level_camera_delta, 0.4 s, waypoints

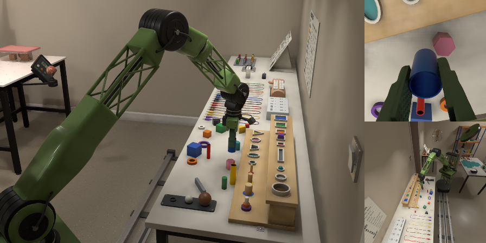R 212 729 1489, 0 100 0, -23 0 -97, 32. Base. Camera 826, 0 38 92, 100 0 0

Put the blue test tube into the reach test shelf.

R519459364500500500491 B500500500
